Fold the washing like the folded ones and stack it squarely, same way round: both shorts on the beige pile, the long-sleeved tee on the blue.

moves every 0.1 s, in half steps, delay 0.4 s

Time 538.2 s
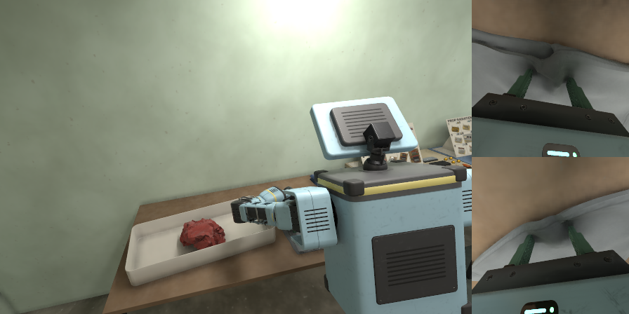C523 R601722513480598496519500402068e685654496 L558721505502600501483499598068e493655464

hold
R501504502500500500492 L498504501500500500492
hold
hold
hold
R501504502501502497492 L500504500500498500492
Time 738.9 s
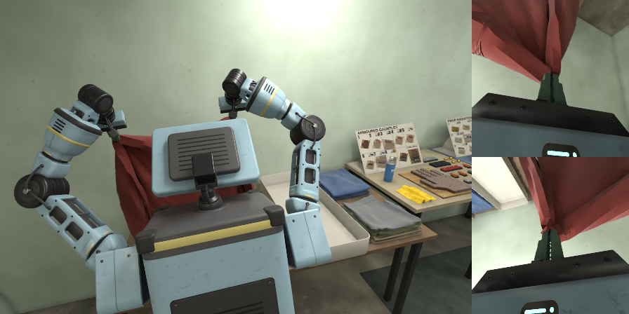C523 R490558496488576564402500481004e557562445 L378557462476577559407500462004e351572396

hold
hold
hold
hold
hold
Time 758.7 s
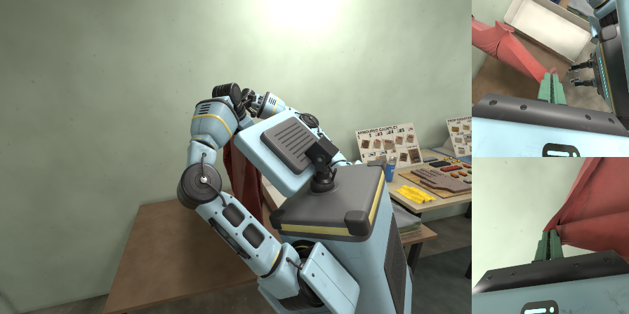C523 R484573570456553573470567433004e575579514 L505572452531588535549517415004e468567371

R468532491499496507500 L467532492496500501500
R468532491499496507500 L468532491
R466538490500494504500 L465536493497502503500
R463540493501494504500 L462536492498504505500
R461538494503494503500 L462536492499504507500
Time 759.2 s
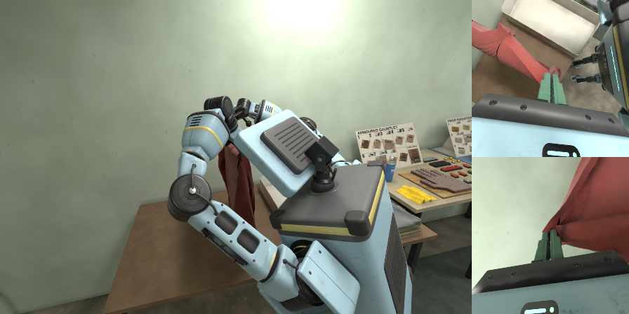C523 R476582568450551571467564431004e573584516 L497581450530589533549516414004e463572367

R461540494503494503500e480510497 L464538491497504508500
R463538493501494504500 L464538491497504508500
R463536493501494504500 L462540492499504507500
R461536494501494502500 L463540493499504507500
R461538494503494501500 L463540493498504505500
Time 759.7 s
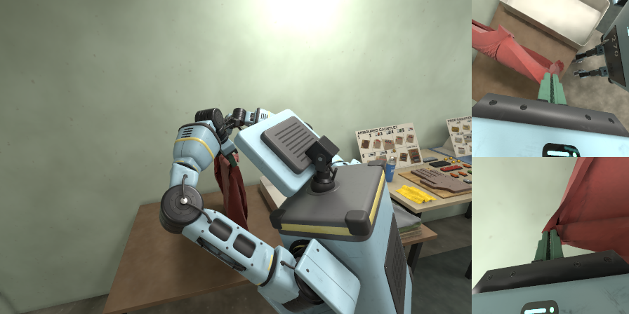C523 R466593566445548568469564430004e568589516 L488591448526591531545517413004e458577364

R463538493503494503500 L460540492497504508500e488514487
R464540491 L460538492497504508500
R467536492501496504500 L462536492499504507500
R467546492501494502500 L461544490498504505500
R462536492501492504500 L462538492499504507500
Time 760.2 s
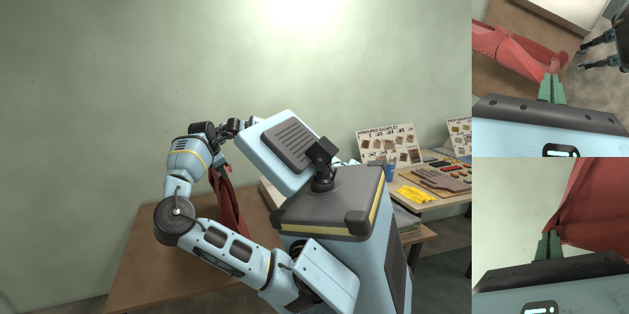C523 R456603564440546566471564429004e562594516 L477602446522593528541518410004e453583361

R462536492501494502500 L465538493497504508500
R462538492503494501500 L465538494497504508500
R465538493503494503500 L464536495499504507500
R465538493501494504500 L461536494499504507500
R465538493501494504500 L462538492499504507500
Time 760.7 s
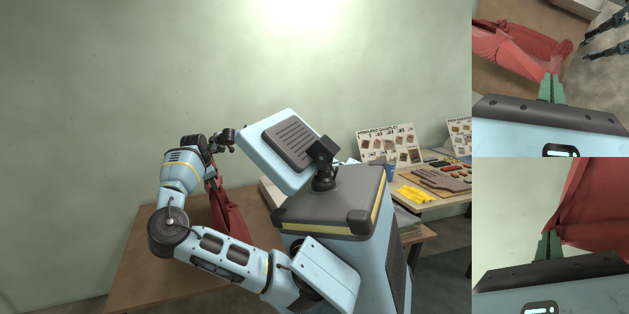C523 R446613562436544563473564428004e556599513 L467612444517595526536518409004e450588358

R464540491501494504500 L462540492499506507500e494512490
R467536492503494501500 L464538491498504505500
R479522496 L478522494499502503500
R493502499501500502500
R502500499
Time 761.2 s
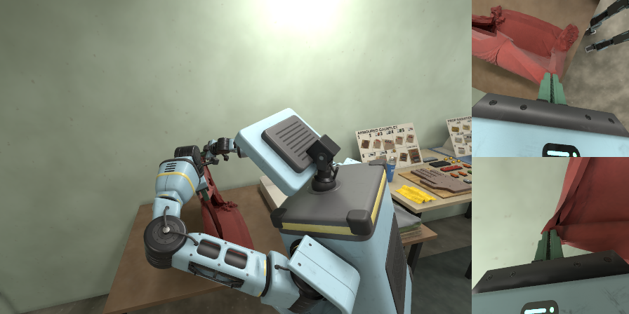C523 R436624560432541560476564428004e548607510 L457623443512596524531519407004e448593356

hold
L500502500498500501500
hold
R499500503
R499500503
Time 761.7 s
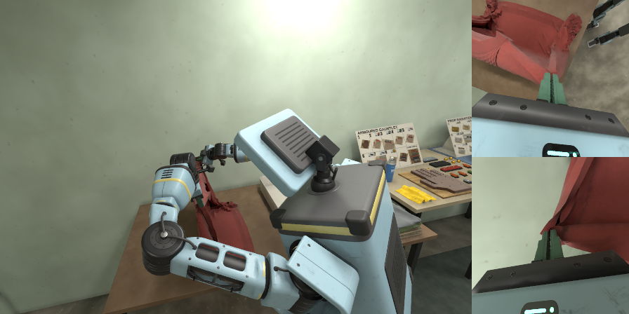C523 R432628559430540559476565428004e546609508 L453627442510597523529519406004e447594355

R498500501
L500498500
hold
hold
hold
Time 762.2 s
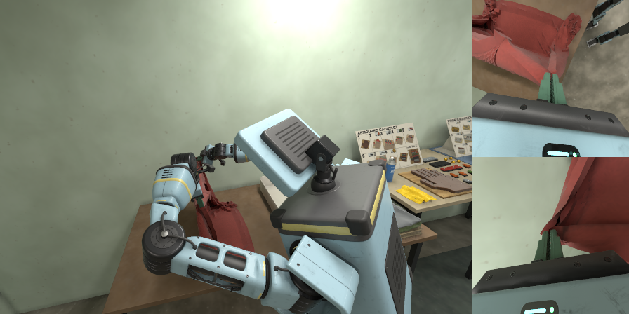C523 R432628559430541559476565428004e545609508 L453627442510597522529518406004e447594355

hold
hold
hold
hold
hold
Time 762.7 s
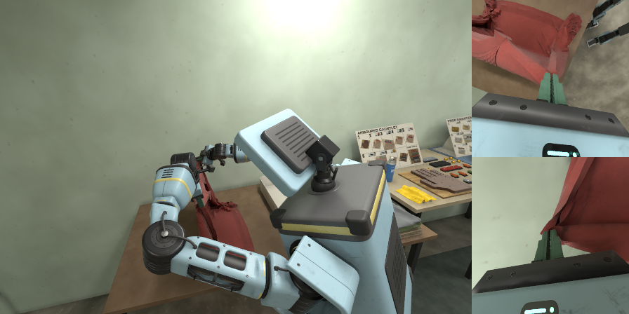C523 R432628559430541559476565428004e545609508 L453627442510597522529518406004e447594355

hold
hold
hold
hold
hold
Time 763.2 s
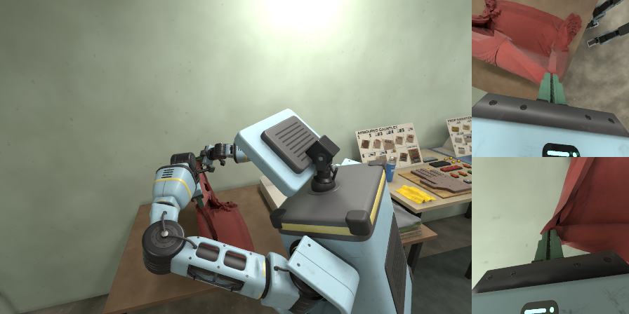C523 R432628559430541559476565428004e545609508 L453627442510597522529518406004e447594355

hold
hold
hold
hold
hold
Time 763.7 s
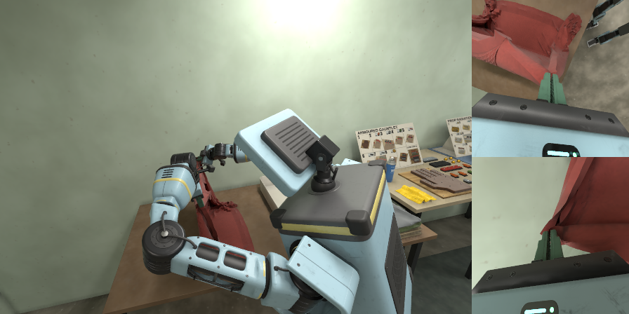C523 R432628559430541559476565428004e545609508 L453627442510597522529518406004e447594355

hold
hold
hold
hold
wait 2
L502500499
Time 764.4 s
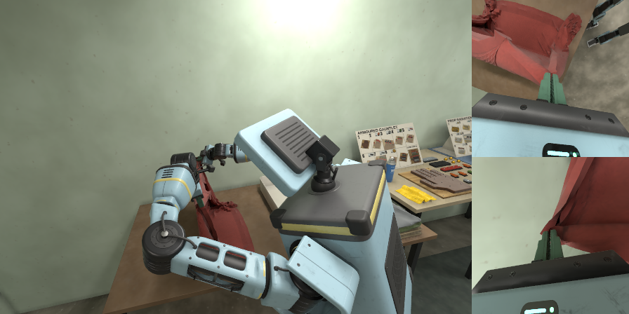C523 R432628559430541559476565428004e545609508 L453627442510597522529518406004e447594355

R503500501 L504500500 B501501500
R507500501 L504500500 B502502500
R510500503 L507498501 B503503500
R510500503 L510498503 B504504500
R512498504 L513500501 B504505500
R513500501 L516500502 B505506500
R516500502 L518498501 B506506500
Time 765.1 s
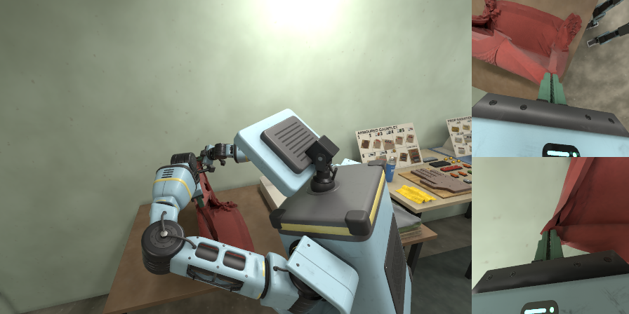C523 R432628559430540559476565428004e546609509 L453627442510597522529518406004e447594355

R519500503 L519498503 B507507500
R519500505 L519500505 B507508500
R522500506e526490516 L523500504 B508508500
R526498505 L525498503 B508509500
R527498504 L526498505 B509510500
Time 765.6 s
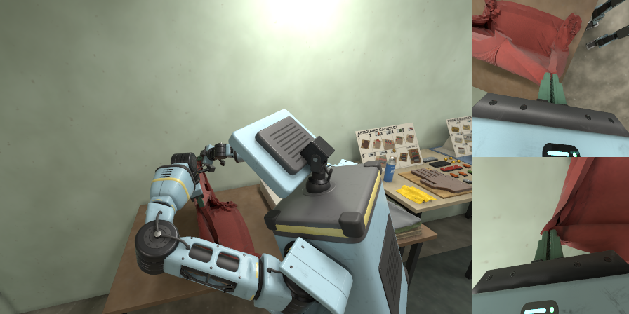C523 R432628559430540559476565428004e546608512 L453627442510597522529519406004e443594355

R528500506 L527500504 B509510500
R526500505 L527500504 B510511500
R528500506 L530500505 B510511500
R531498507 L533500506 B511512500
R533498506 L533500506 B511512501
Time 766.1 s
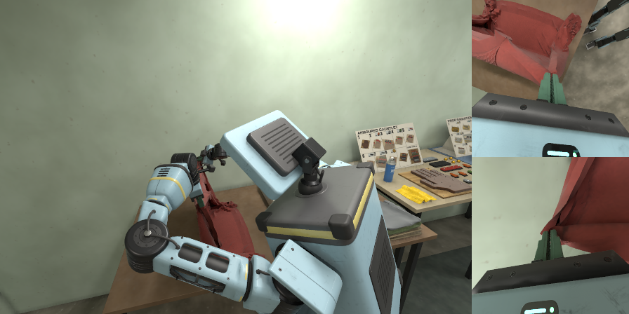C523 R432628559430540559476565428004e547607515 L453627442510597522529519406004e437593356

R533500506 L533498506 B512512501
R533500506 L532500504 B512512500
R533500508 L535500506 B512513500
R533500506 L535500506 B511513500
R532500504 L535498506e507486512 B511513500
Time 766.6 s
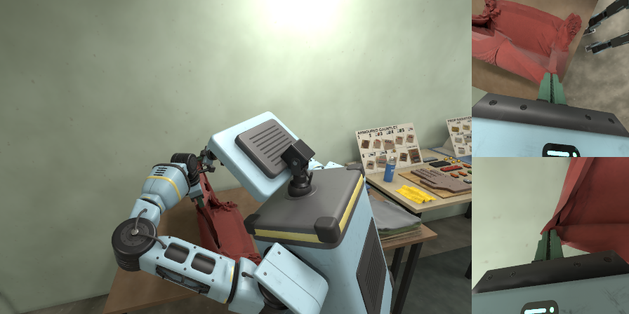C523 R432628559430541559476565428004e547606518 L453627442510597522529519406004e429591357

R535500506 L535498506 B512512500
R536500509 L533498506 B512512500
R532502509 L531502507 B511512500
R531500507 L533500506 B511512500
R531498503e531494507 L534498504 B511512500
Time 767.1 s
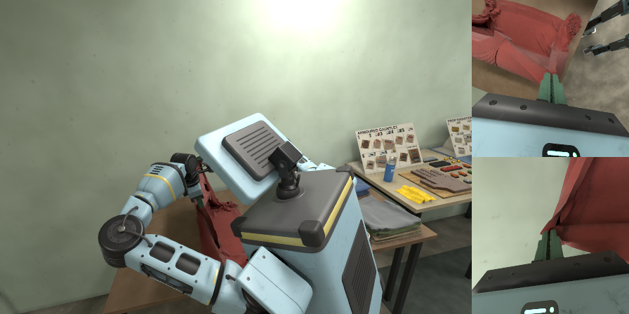C523 R432628559430540559476565428004e547606520 L454627441510597522529519406004e422589358

R530498505 L530498505 B511512500
R528500506 L528500506 B510511500
R528498506 L528498506 B510510500
R528500506 L528500506 B509510501
R526500507 L526498505 B509510501
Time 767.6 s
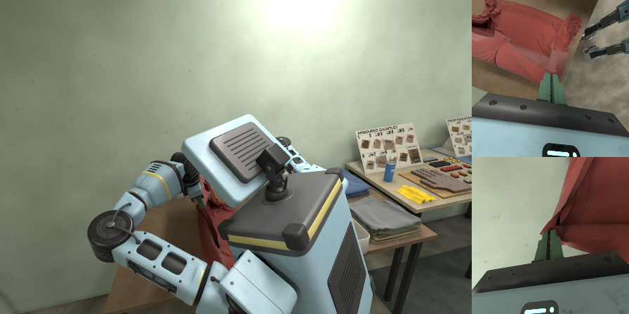C523 R432628559430541559477565428004e547606520 L453627442510597522529518406004e415588361

R523498504 L522498502e509486507 B508509500
R519498503 L522500502 B508508500
R519500505 L521500504 B507507500
R519504505 L519502503 B506506500
R517500504 L514498503 B505506500
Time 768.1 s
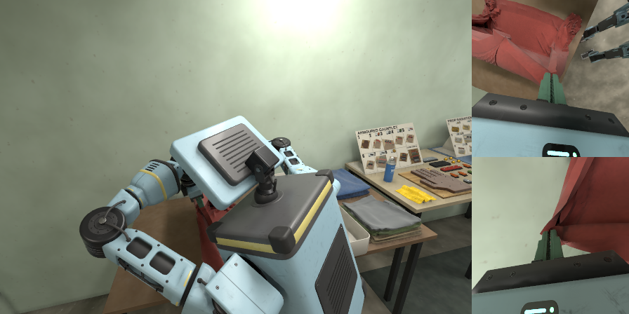C523 R431628559430540559476565428004e547607520 L453627441510597522529519406004e410585362

R513498501500498500500 L513498501 B504505500
R509498501 L512498502 B504504500
R510498503 L509500501 B503503500
R508502503 L507500501 B502503500
L504500500
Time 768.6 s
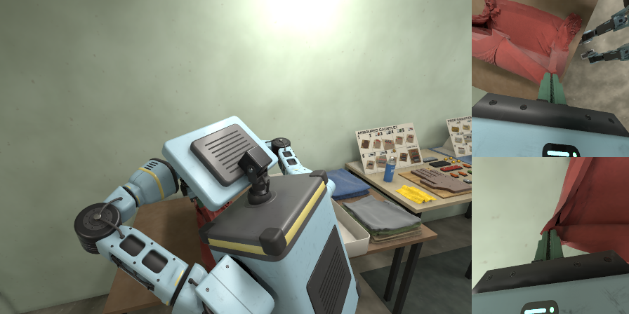C523 R431628559430541558477565427004e547607520 L453627441510597522529518406004e407584364

hold
hold
hold
hold
hold
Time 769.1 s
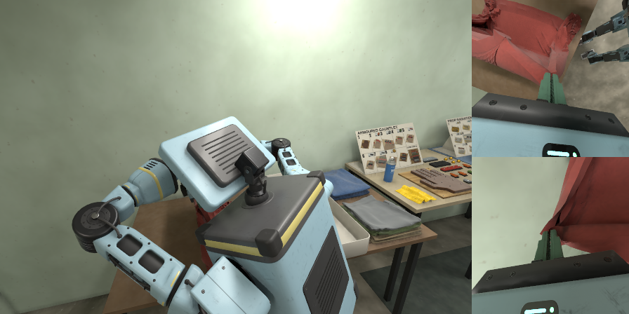C523 R431628559430541558477565427004e547607519 L453627441510597522529519406004e406584364

R500498500
hold
hold
hold
hold
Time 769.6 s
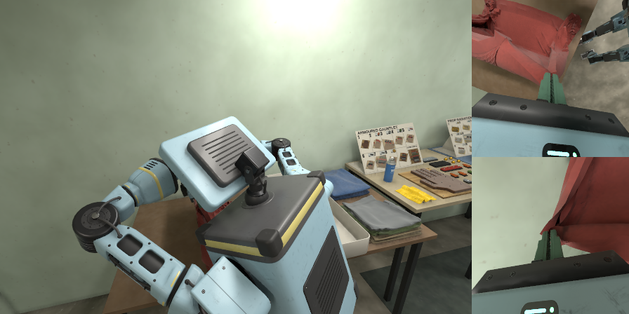C523 R431628559430541558477565427004e547607519 L453627441510597522529519406004e406584364

hold
R485516495 L486516497
R469532493501500497500 L470534495499502503500
R458542493 L461542494497502503500
R457538494 L460538492497502503500
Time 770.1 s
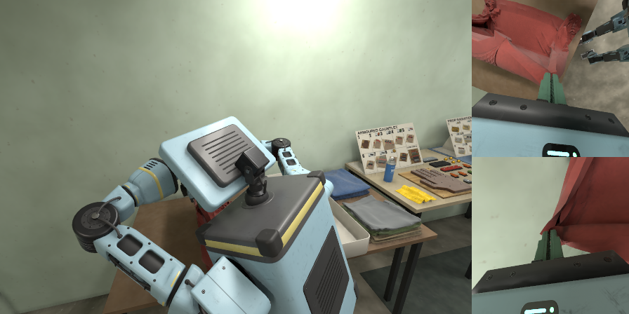C523 R431628559430541558477565427004e547607519 L453627441510597522529518406004e406584364

R461538494502498499500 L464538491498502505500
R463540493501498497500 L466540490
R464542491 L465540493499502503500
R462540492501500497500 L461538494499502503500
R461540494e458512491 L460538492497502503500
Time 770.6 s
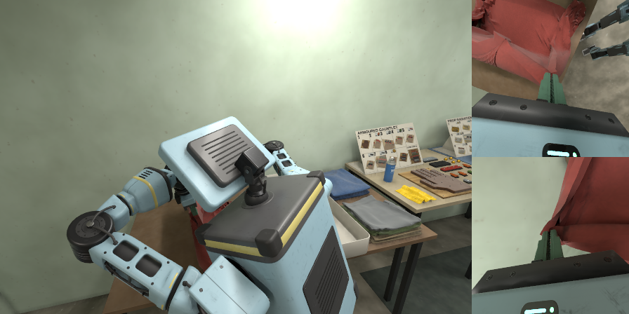C523 R421638557430541558479566428004e537611519 L444637440508598520527518405004e402590361

R463538493502500499500 L460540492498502505500e490516485
R465538493502498499500 L462540492498502505500
R465538493501498497500 L463538493
R465542493 L463540493499502503500
R463542493501500497500 L461540494497502503500
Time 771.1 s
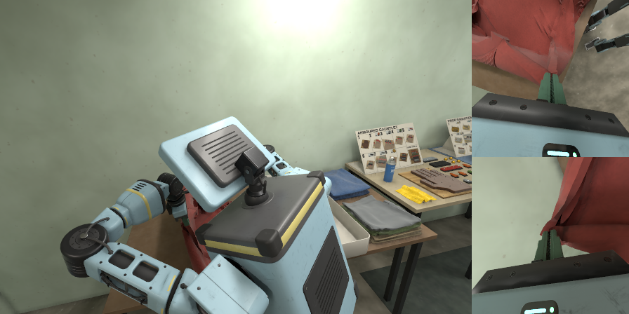C523 R411649555431543558480566428004e526615517 L434648438505598519525517405004e399596357

R463538493 L463540493497502503500
R465536493501500497500 L463538493498502505500
R464538491 L463538493500502504500
R462538492502498499500 L463538493499502503500
R462538492502498499500e456518470 L462538492499502503500e496514489
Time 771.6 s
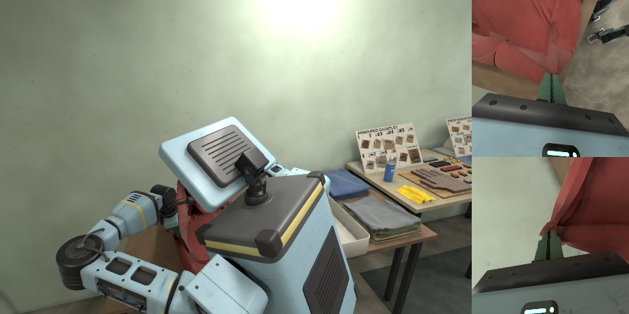C523 R401660554431544558482567428004e515621513 L424659436503599517522516404004e396602354

R463538493501500497500 L462536492497502503500
R463538493501500497500 L460538492498502505500
R463548493 L462544492497502503500
R459540495501498497500 L460540492499502503500
R463534493 L465534493499502503500
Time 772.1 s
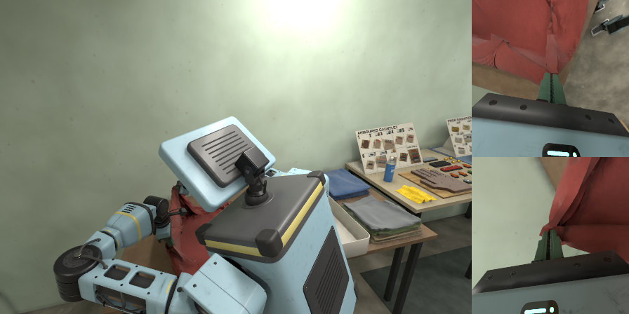C523 R391669552431544558484568429004e503626506 L414668435500599516520515403004e395606351

R478520494502500499500 L478522494
R493506499
hold
hold
hold
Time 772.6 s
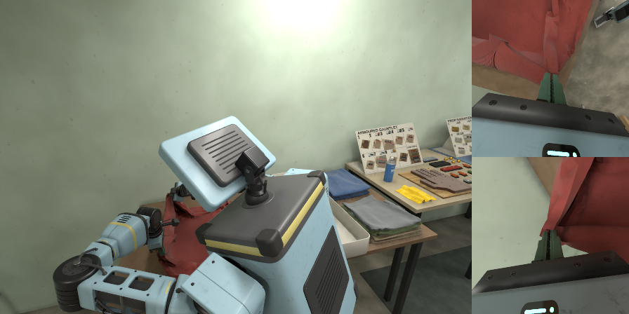C523 R382680550432545557486569429004e490634494 L404678433498599514518514403004e393612350

hold
hold
hold
hold
hold
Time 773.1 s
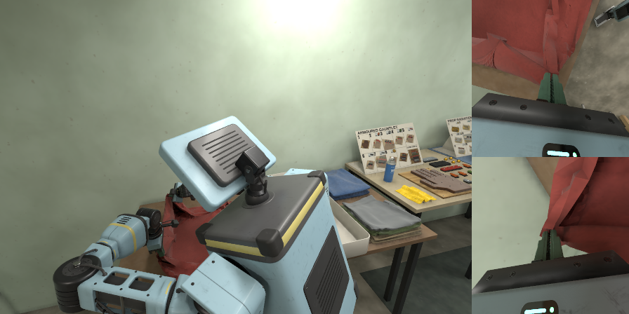C523 R382680550432545557486569429004e490634494 L405678433498599514518514403004e393612350

hold
hold
hold
hold
hold
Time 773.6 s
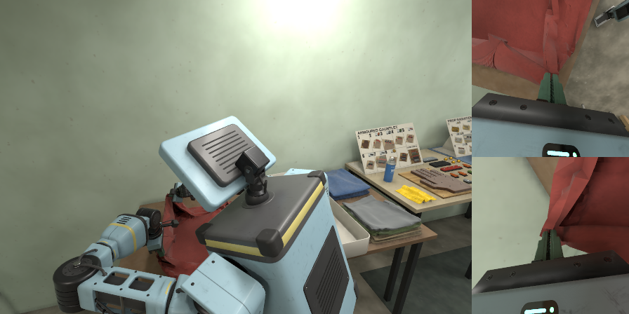C523 R382680550432545557486569429004e490634494 L405678433498599514518514403004e393612350

hold
hold
hold
hold
hold
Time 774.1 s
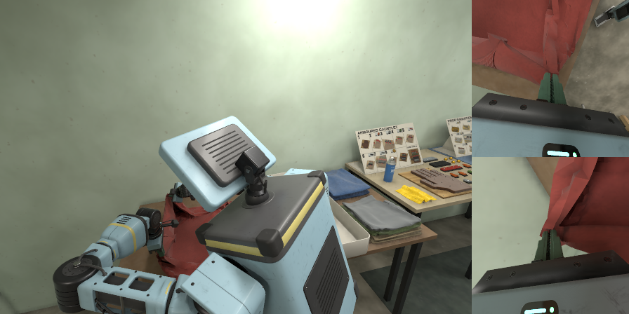C523 R382679550432545557486569429004e490634494 L405678433498599514518514403004e393612350

hold
hold
hold
hold
hold
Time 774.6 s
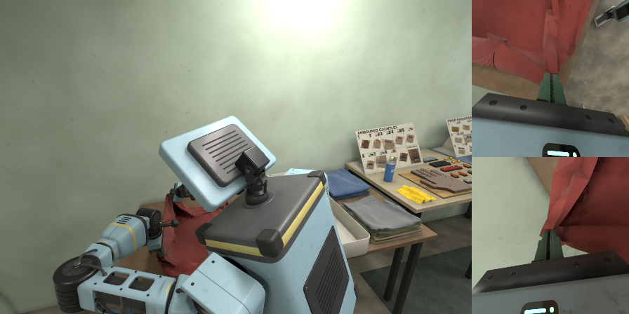C523 R382679550432545557486569429004e490634494 L405678433498599514518514403004e393612350

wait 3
L502500499
R502500499 B501501500
R504500499 L504500500 B502502499
R504500499 L506500500 B503503499
R506500500 L508500499 B504503499
R508500499 L510498498 B504504499
R511500500500498500500 L513498499 B505504498
R512500497 L514500498 B506505498
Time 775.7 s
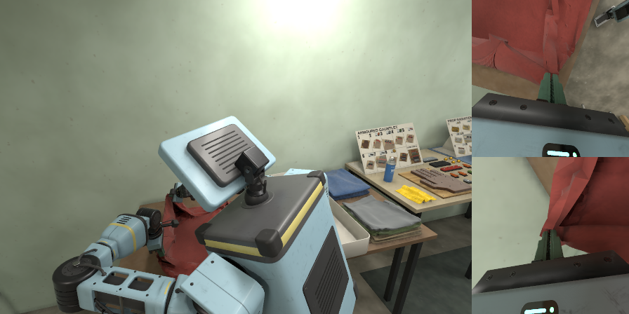C523 R382680550432545558486569429004e490634495 L405678433498599514518514403004e392612350

R513498499 L516500498 B507506498
R512500497 L518500497500498500500 B507507498
R514500497 L518500497 B508507498
R516500496500498500500 L521500498 B509508497
R517500500 L523500497e502490506 B509508497
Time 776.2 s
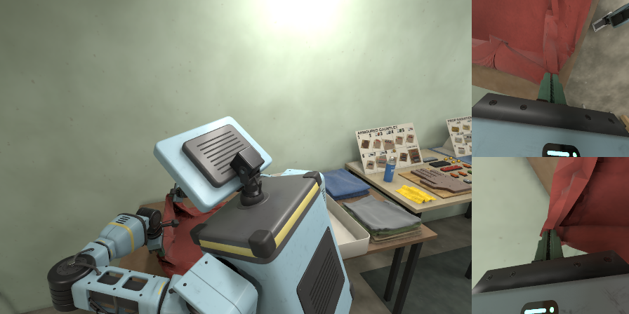C523 R382680550432545557486569429004e491633499 L405678433498599514517514403004e388612351

R519500499 L525500497498498501500 B510509497
R520498496500498500500 L526500496 B510509497
R520498496 L525500498 B511510497
R520500496 L527500498 B511510496
R520500496500498500500 L527500498500498500500 B512511496
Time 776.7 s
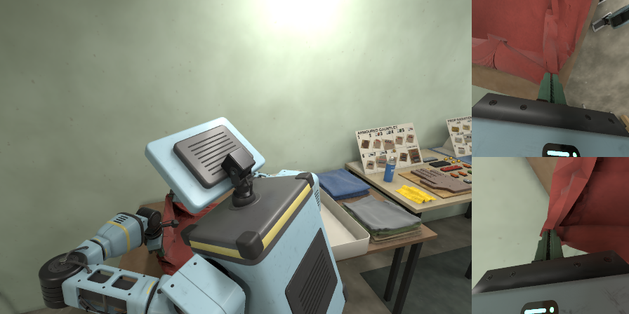C523 R382680550432545557486569429004e492632503 L405678432497599514518514403004e382610353

R522500495e524490516 L529500497 B512511496
R522500495 L529498497 B512511497
R525502497500498500500 L531498496500498500500 B513511496
R525500497 L531498496 B513511496
R525502497 L531502496 B513511496
